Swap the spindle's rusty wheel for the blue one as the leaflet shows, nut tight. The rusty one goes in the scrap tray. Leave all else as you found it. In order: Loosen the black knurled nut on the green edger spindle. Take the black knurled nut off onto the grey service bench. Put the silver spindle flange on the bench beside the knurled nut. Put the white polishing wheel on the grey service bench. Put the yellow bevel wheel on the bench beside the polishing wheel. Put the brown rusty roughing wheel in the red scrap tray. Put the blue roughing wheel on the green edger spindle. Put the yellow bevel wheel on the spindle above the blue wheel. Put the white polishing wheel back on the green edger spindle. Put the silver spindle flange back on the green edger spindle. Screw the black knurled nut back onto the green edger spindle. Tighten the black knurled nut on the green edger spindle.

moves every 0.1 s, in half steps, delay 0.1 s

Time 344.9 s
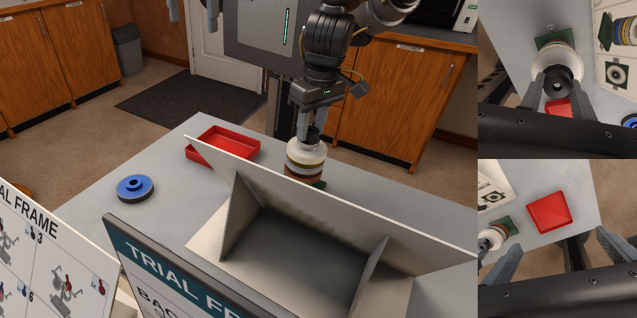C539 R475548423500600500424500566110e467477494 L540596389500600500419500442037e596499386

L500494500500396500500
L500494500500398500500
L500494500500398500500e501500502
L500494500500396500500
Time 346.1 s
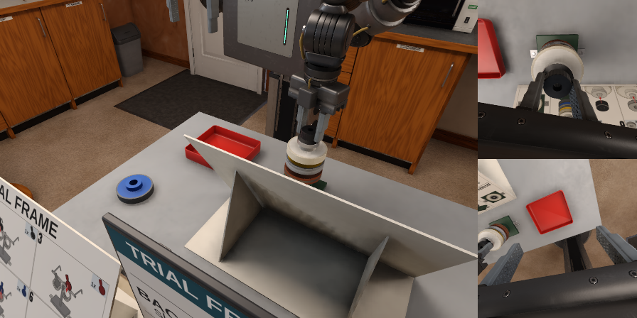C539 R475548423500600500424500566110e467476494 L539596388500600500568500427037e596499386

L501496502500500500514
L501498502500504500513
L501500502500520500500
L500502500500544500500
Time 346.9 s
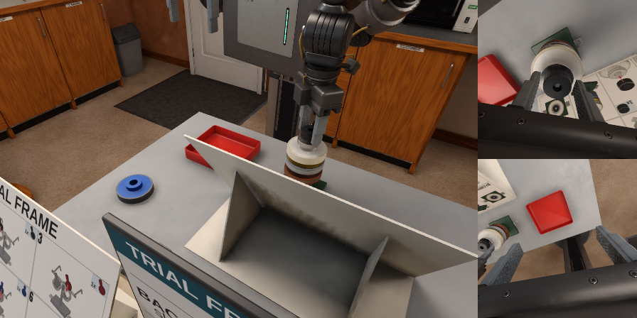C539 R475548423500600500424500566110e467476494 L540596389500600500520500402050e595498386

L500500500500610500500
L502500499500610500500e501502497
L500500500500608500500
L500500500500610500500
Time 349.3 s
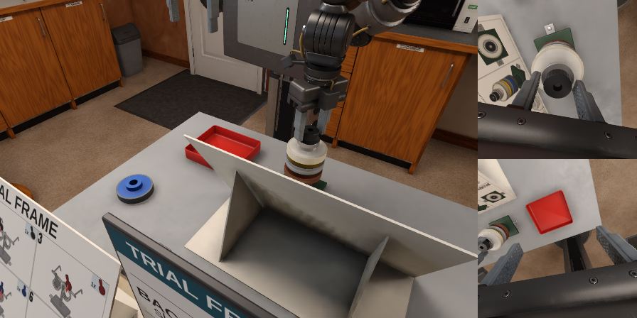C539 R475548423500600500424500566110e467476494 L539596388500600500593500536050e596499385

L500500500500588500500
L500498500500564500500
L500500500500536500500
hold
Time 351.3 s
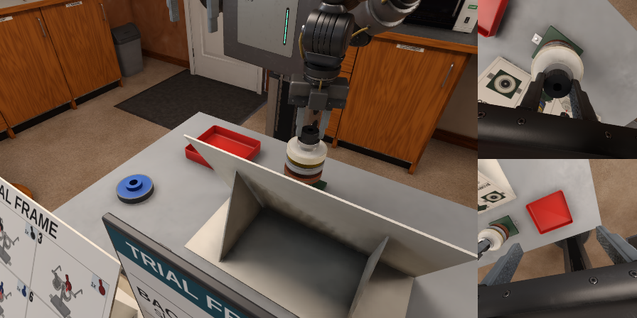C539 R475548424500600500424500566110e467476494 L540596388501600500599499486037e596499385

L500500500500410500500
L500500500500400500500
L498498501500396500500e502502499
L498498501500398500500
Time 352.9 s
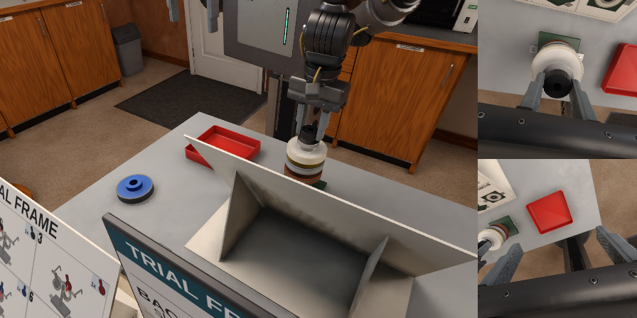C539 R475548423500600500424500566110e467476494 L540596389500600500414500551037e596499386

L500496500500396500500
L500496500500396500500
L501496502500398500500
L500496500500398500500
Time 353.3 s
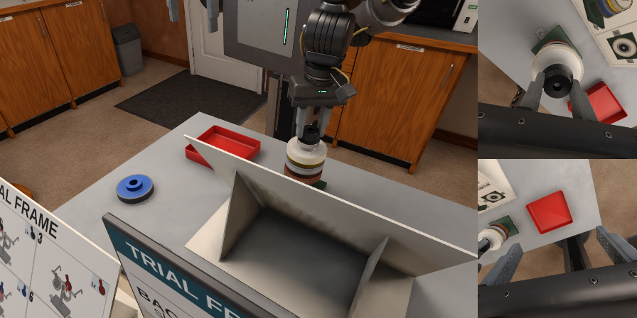C539 R475548424500600500424500566110e467477494 L540596389500600500402500482037e596499386

L500496500500396500500e500500500
L500496500500396500500
L500496500500398500500
L500496500500396500500
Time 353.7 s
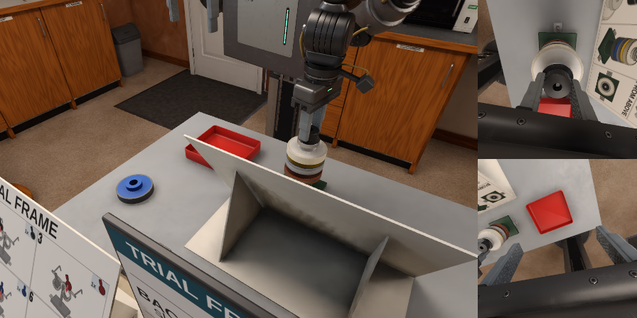C539 R475548423500600500424500566110e467476494 L540596389500600500437500422037e596499386

L500494500500398500500e503500501
L500494500500396500500
L500494500500396500500
L500494500500396500500
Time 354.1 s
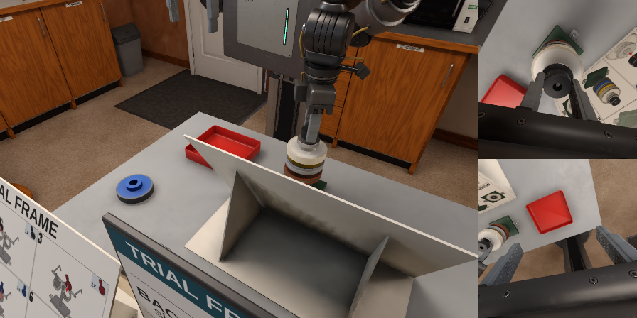C539 R475548423500600500424500566110e467477494 L540596389500600500503500400037e596499386

L500494500500400500500
L500494500500416500500e504500501
L500494500500438500500
L500494500500466500500
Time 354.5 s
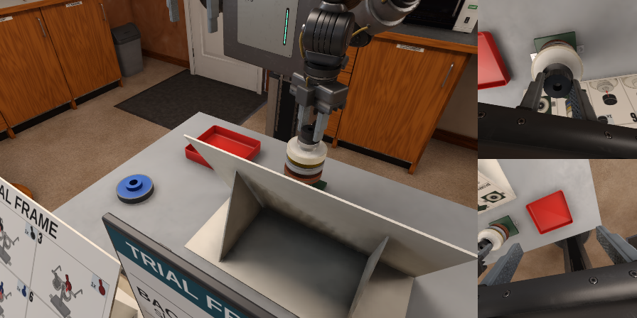C539 R475548423500600500424500566110e467477494 L540596389500600500561500421037e596498386

L500494500500486500500
hold
hold
L500498500500502500514
L500500500500504500513
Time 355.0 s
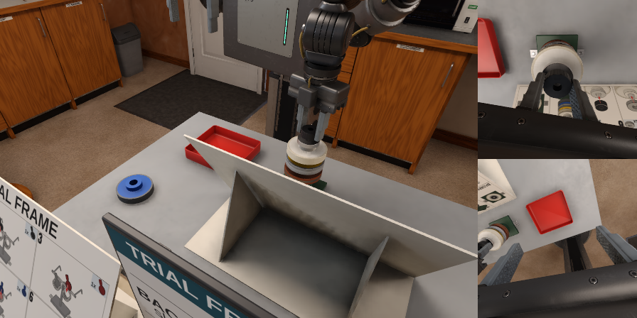C539 R475548423500600500424500566110e467477494 L540595388500600500569500428037e596498386

L500500500500522500500
L500500500500544500500
L500500500500574500500
L501500502500596500500
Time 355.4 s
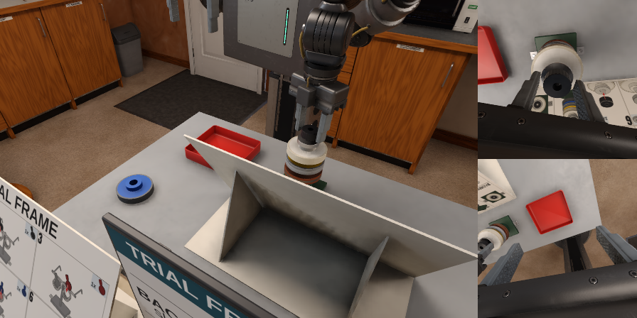C539 R475548423500600500424500566110e467477494 L539595388500600500558500418050e596498386

L501500502500608500500e501504497
L499500503500610500500
L500500500500608500500
L500500500500610500500
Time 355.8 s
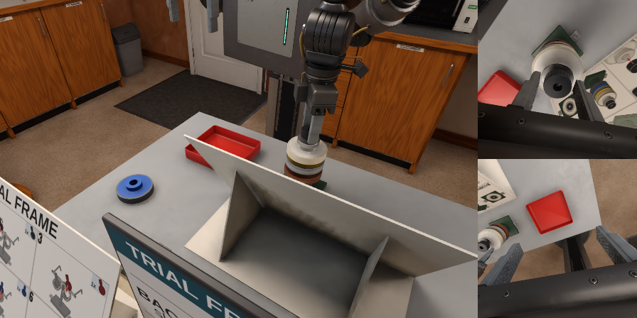C539 R475548424500600500424500566110e467477494 L539596389500600500492500400050e596499386

L500498500500610500500e501504497
L498498501500610500500
L498500501500610500500
L500500500500610500500
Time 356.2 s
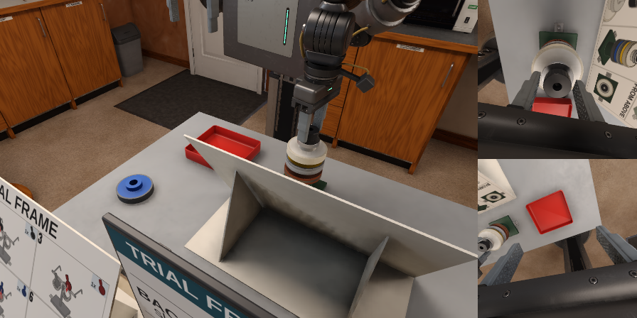C539 R475548424500600500424500566110e467476494 L539595389500600500426500433050e596499386

L500500500500610500500e499502498
L500498500500608500500
L500500500500610500500
L500500500498610501500
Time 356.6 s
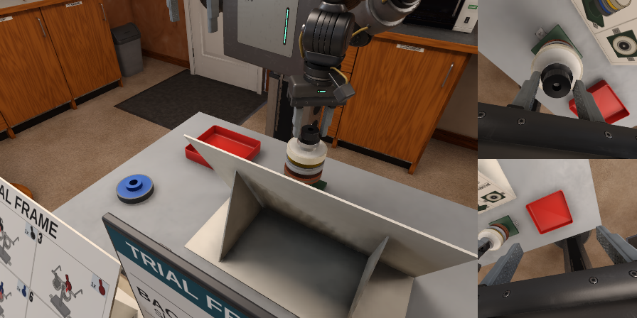C539 R475548424500600500424500566110e467476494 L539595389500600500400500503050e596499386

L501500502498608501500e502504499
L501498502500610500500
L500500500500610500500
L500498500500610500500
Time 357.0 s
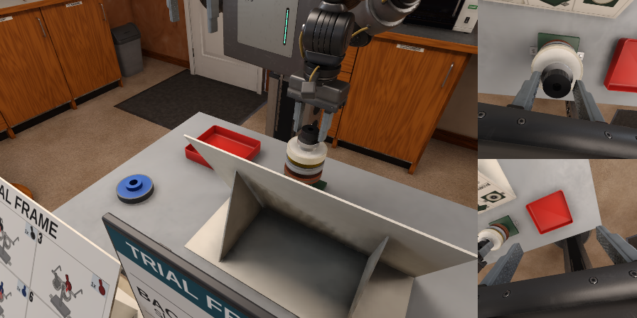C539 R475548424500600500424500566110e467477494 L540596389500600500429500571050e596499386

L500498500500608500500e501504497
L500498500500610500500
L500500500500610500500
L500500500500610500500
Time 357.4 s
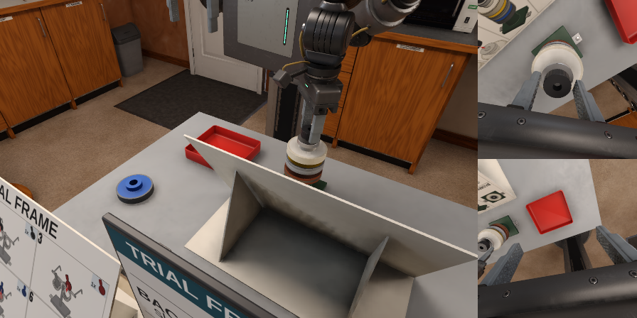C539 R475548424500600500424500566110e467476494 L539595388500600500497500600050e596499385

L500500500500610500500
L501500502500610500500e501504497
L501500502500610500500
L500500500500610500500
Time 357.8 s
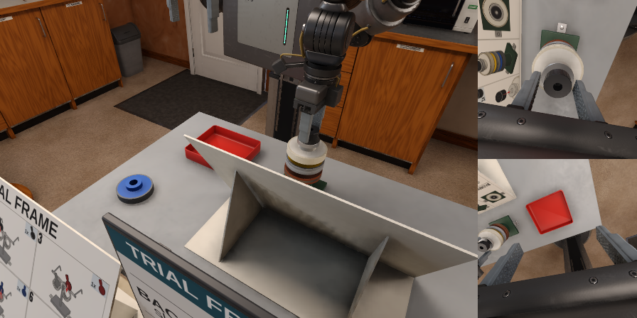C539 R475548424500600500424500566110e467476494 L540595388500600500567500574050e596499386

L500500500500610500500
L498500501500606500500e499504498
L500500500500588500500
L500498500500564500500
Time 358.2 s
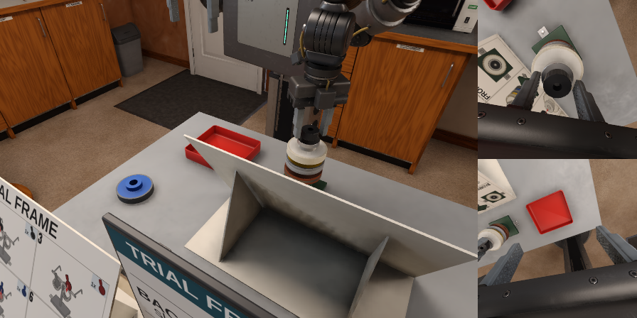C539 R475548423500600500424500566110e467477494 L539595388500600500600500508050e596499385

L500498500500536500500
L501500502500514500500
hold
hold
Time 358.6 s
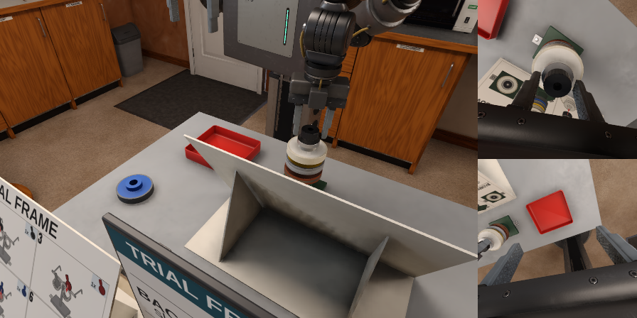C539 R475548423500600500424500566110e467477494 L540595388500600500598500478050e596499385

hold
L500498500500500500460
L500498500500500500460
L500500500500500500460
L500500500500500500460
L500500500499500498490
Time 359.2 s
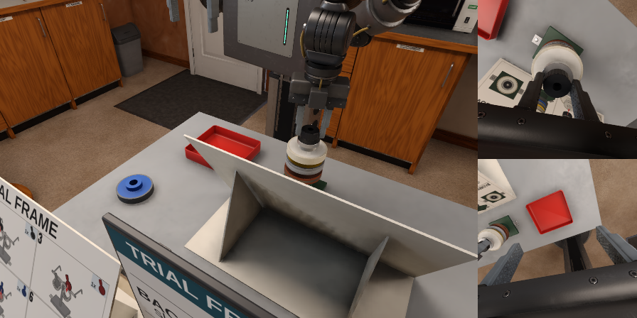C539 R475548424500600500424500566110e467477494 L540595389500600500598500478037e597499385

L500500500500500500490
L500500500500500500490
hold
hold
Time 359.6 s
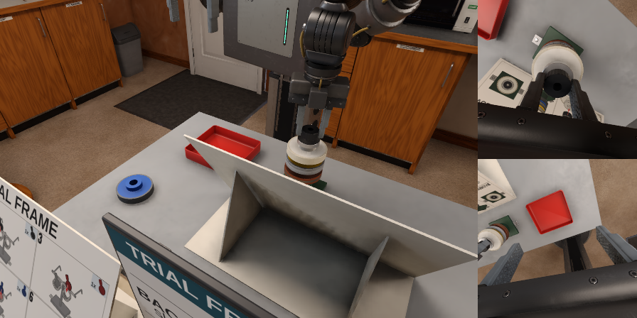C539 R475548424500600500424500566110e467477494 L540595389500600500598500478037e596499385

hold
hold
L500500500500480500500
L500502500500456500500
L500500500500430500500
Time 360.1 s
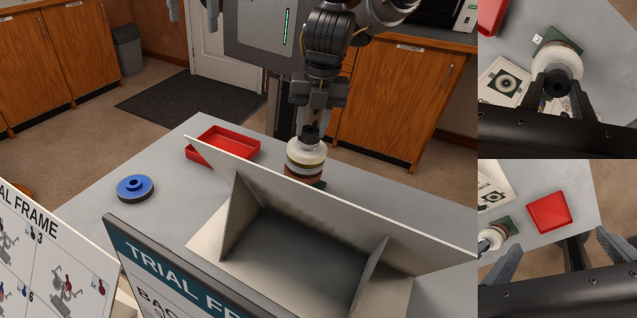C539 R475548424500600500424500566110e467477494 L540595389500600500599500486037e596499385

L500500500500412500500e499504498
L500500500500400500500
L500500500500396500500
L500500500500398500500
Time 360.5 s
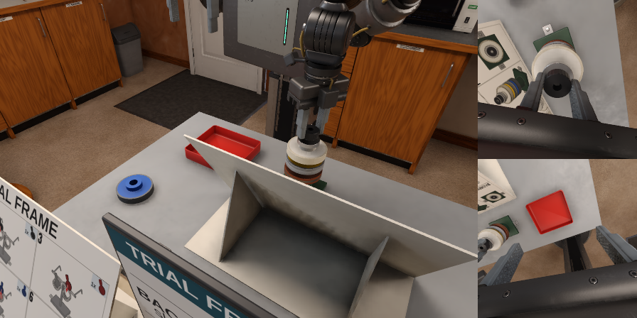C539 R475548423500600500424500566110e467477494 L540595388500600500589500545037e597499385

L500500500500396500500e499502498
L500500500500396500500
L500500500500398500500
L500500500500398500500
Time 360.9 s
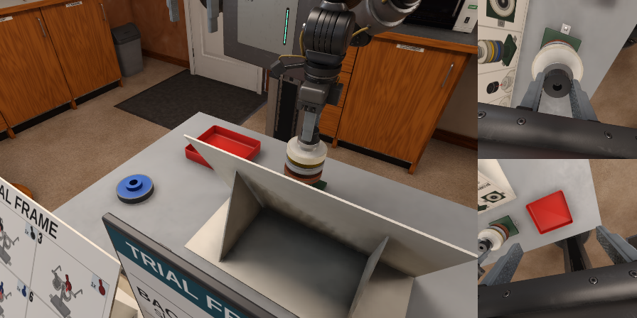C539 R475548423500600500424500566110e467476494 L540595388500600500537500593037e596499385

L500500500500398500500
L500500500500398500500e501502497
L500498500500396500500
L500498500500398500500
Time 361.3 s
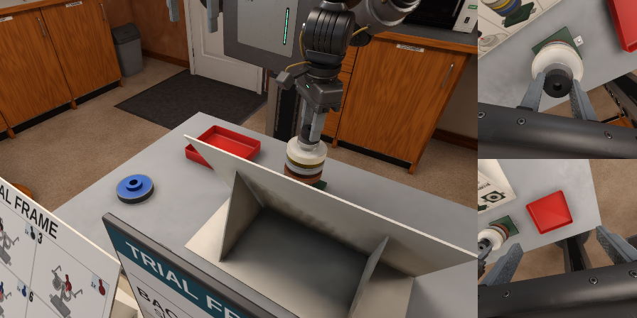C539 R475548424500600500424500566110e467476494 L540595388500600500468500595037e596499386

L500498500500398500500
L500498500500398500500e502502499
L501498502500398500500
L501500502500396500500
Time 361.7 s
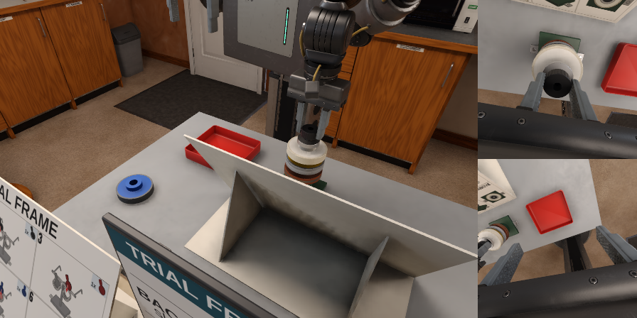C539 R475548424500600500424500566110e467476494 L540595388500600500414500551037e596498386

L500498500500396500500
L500498500500398500500
L498498501500398500500e502502499
L501500502500398500500
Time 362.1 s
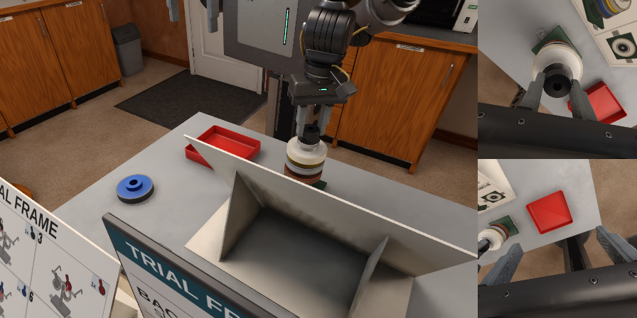C539 R475548424500600500424500566110e467476494 L540595388500600500402500483037e596498386

L501500502500396500500
L500498500500398500500
L498498501500398500500e499502498
L498498501500396500500
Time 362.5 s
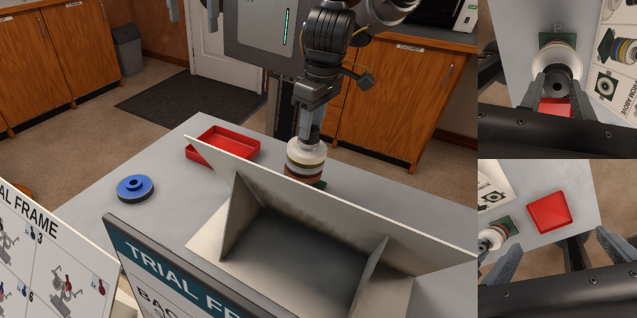C539 R475548423500600500424500566110e467477494 L540595389500600500437500422037e596498387

L500500500500396500500
L500498500500398500500
L500498500500398500500
L501498502500398500500e504502499
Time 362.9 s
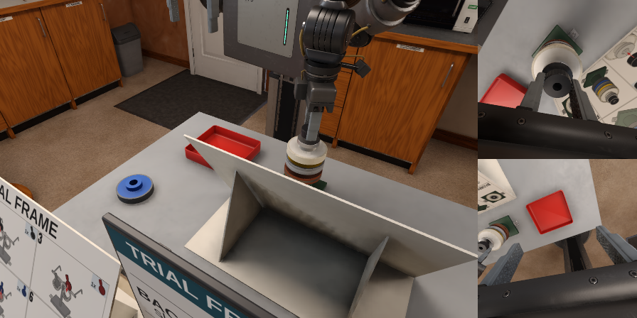C539 R475548423500600500424500566110e467477494 L539594388500600500503500400037e596498387

L501500502500400500500
L500500500500418500500
L499500498500438500500
L500498500501466502500
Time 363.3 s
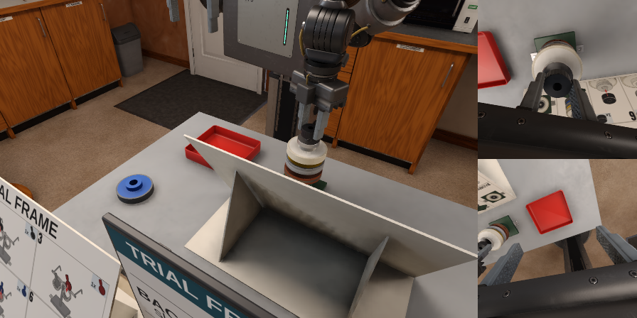C539 R475548423500600500424500566110e467477494 L539594388501600500561499421037e596498387

hold
L500500500500498500500
L500500500
hold
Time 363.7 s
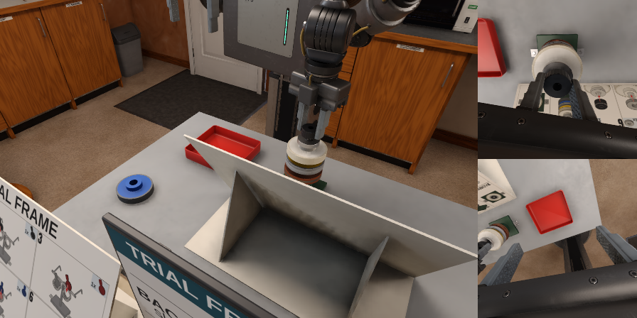C539 R475548424500600500424500566110e467477494 L540594388500600500569500427037e596498387

L500494500
L500484500
L503472497500504500500
L509462490500510500500
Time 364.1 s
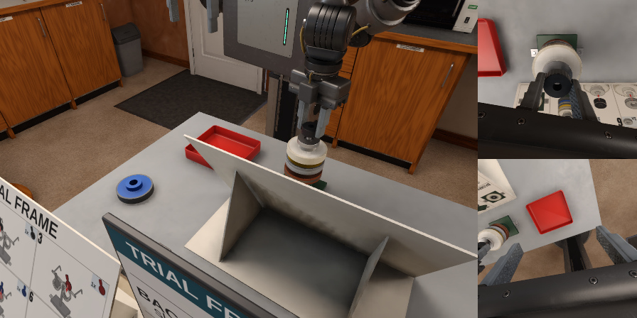C539 R475548423500600500424500566110e467477494 L540592388500600500569500427037e597497387

L519464481500518500500
L528474467500528500500
L535488460500534500500
L535498460500536500500e532518495
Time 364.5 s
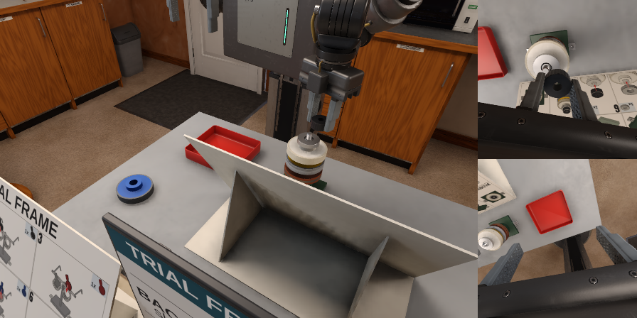C539 R475548424500600500424500566110e467477494 L545586383500600500554500416037e604496390

R500500500 L531502463499538498500
L530504466499538498500
L529502468498538501500
L527502469498536501500
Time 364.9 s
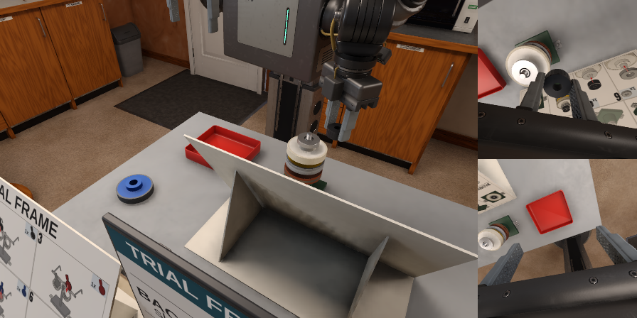C539 R475548424500600500424500566110e467476494 L551587375500600500531500405037e609499390

L527504469500536500500
L528508471499538498500
L526512472500538500500
L525516474500538500500
